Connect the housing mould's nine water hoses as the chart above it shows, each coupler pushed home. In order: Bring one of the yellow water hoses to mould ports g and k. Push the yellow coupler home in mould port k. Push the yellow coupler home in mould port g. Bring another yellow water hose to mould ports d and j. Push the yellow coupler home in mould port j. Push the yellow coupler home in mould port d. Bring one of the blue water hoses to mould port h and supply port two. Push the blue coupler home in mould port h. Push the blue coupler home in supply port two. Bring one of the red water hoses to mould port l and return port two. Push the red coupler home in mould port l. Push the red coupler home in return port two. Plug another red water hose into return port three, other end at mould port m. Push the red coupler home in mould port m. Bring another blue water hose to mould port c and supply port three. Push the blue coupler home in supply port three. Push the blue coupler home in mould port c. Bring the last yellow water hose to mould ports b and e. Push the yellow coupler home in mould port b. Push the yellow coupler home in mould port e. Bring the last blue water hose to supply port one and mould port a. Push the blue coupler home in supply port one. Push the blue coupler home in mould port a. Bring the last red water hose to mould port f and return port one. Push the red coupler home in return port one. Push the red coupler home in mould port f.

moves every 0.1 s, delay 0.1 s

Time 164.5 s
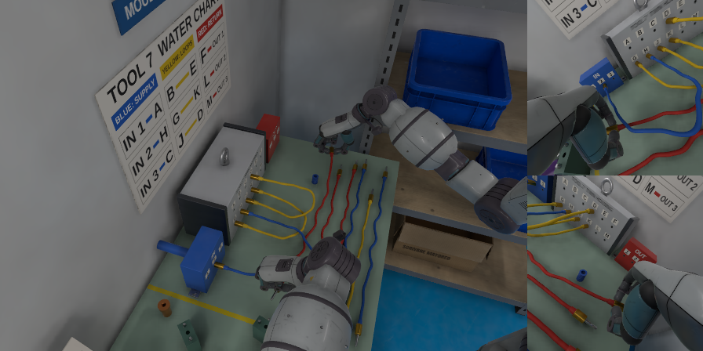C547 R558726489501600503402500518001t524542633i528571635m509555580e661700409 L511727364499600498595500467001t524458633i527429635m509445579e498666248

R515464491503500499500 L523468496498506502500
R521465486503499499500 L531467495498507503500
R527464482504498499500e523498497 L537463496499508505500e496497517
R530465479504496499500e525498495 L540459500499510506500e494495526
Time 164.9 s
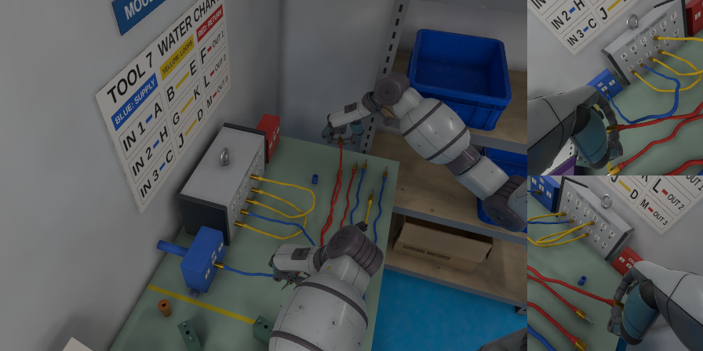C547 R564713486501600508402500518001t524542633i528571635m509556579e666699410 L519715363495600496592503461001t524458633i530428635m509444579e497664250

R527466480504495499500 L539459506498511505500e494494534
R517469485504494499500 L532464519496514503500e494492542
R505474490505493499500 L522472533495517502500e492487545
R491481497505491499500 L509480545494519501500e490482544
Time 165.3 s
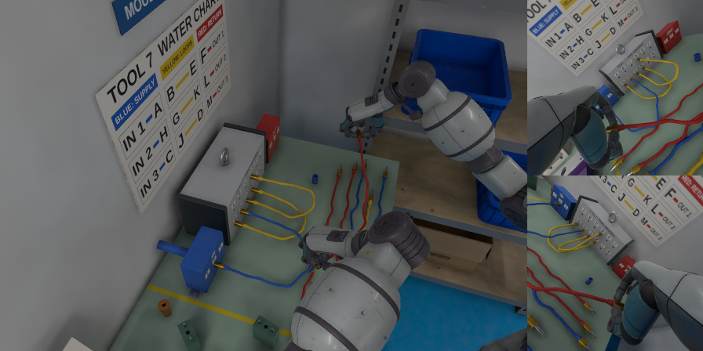C547 R574699478501599515401499512001t524542633i528571635m509556579e676698409 L534699365487599496584508447001t524457633i530429635m509444579e494662262

R482485501505491500500 L499485550494520499500e490479539
R479487503505491500500 L493487552494520498500e491477534
R479488501505491500500 L491488552494519498500e492477532
R480486502505491500500 L491488553494519498500e494476532
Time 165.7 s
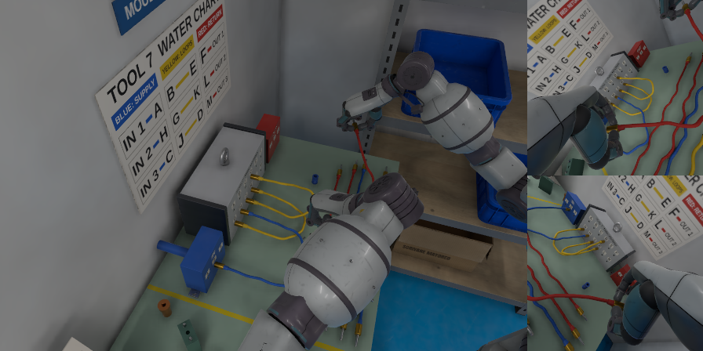C547 R569692478499597523400500500001t524542633i528571635m509556579e674695414 L535692384485598490567503425001t524457633i530429635m509444579e490654279

R480488502505491500500 L491491553494520498500e496478532
R480491505505491501500 L491493553494520498500e498479532
R480496507505491501500 L491495553494519498500e501481534
R480499509505492501500t504514494 L492498553494518499500t504487494i500514492e504482536
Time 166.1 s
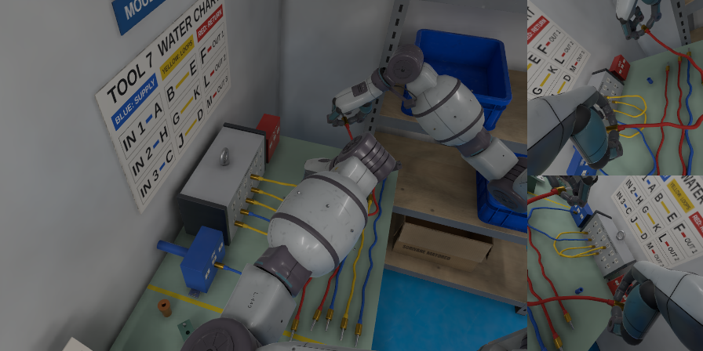C547 R559687479496595530401500485001t524542633i528571635m509556579e668691422 L531688407483597484541492409001t524457633i530429635m509444579e489643297

R481502511505492502500 L493504553494518499500e508485537
R482506512505492502500 L493508553493519499500e511486539
R482506514505493502500 L491508554493519499500e514486541
R481507514505493502500 L490510554493518499500e517487543
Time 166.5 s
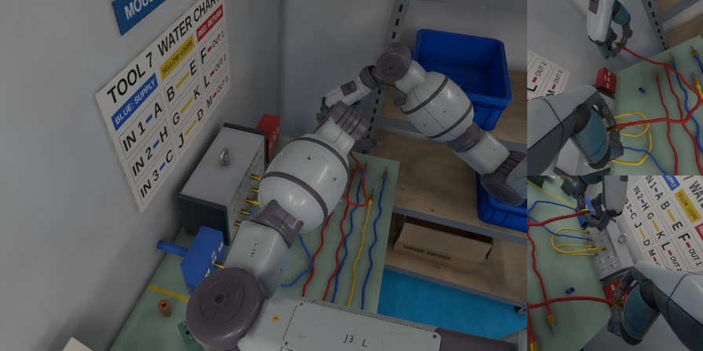C547 R552688484491593536403500476001t524542633i528571635m509556579e665690425 L528689425479595478520482404001t526458633i527429635m509444579e492638309

R481509514505493502500 L489514552493518499500
R481514512505493502500 L486524546492516499500
R483519510504494502500 L482533538491514498500
R486525507502495501500 L478542526492510498500
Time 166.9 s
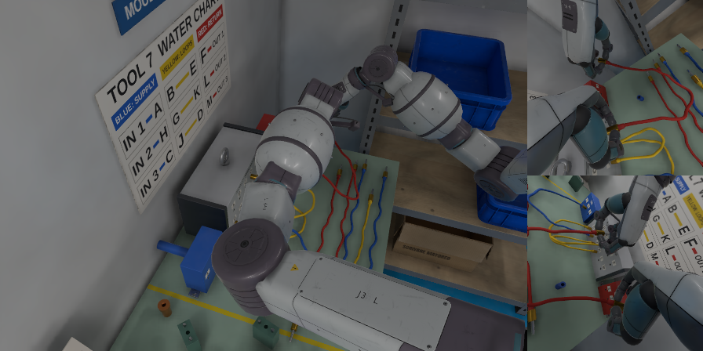C547 R544692489486590541406500466001t524542633i528571635m509556579e661689427 L524695446474593472495470405001t526458633i527429634m509444579e500633328

R488527505501496501500 L475546516493507497500
R490528504501497501500 L474549509493504497500
R491528503 L475549505493503496500
R493525503500499500500e494506493 L478544501494501495500
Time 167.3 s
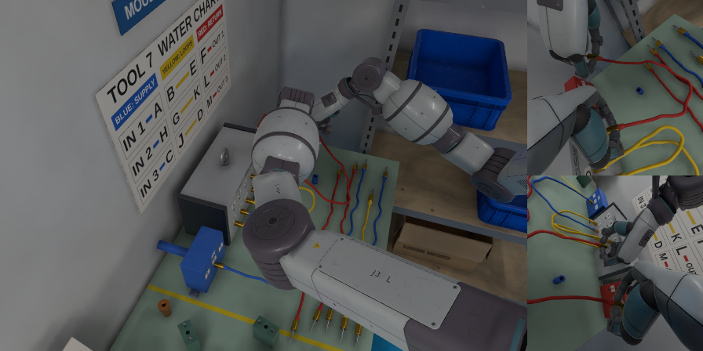C547 R539702492482589542408500461001t524542633i528571635m509556579e659690426 L515712453475590463483459410001t526458633i527429634m509444579e511637339

R493519503500499500500 L481537498496499495500
R493513501 L485528496497498495500t500486493i502513493
R494509500 L488520496498498496500
L493511498499498497500
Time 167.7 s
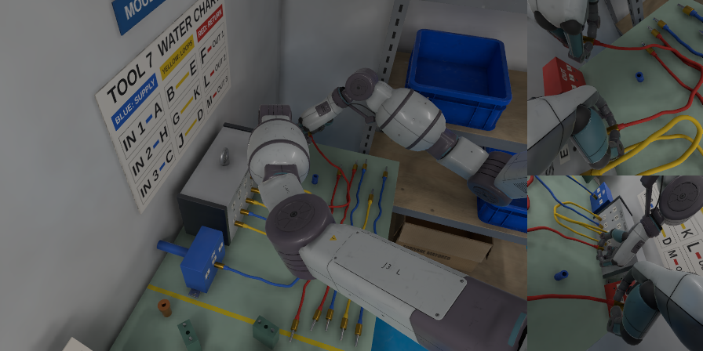C547 R536711493482589541409500459001t524542633i528571635m509556579e656691424 L507728453482588456480453414001t526458633i527429635m509444579e520642345

R499501500
hold
hold
hold
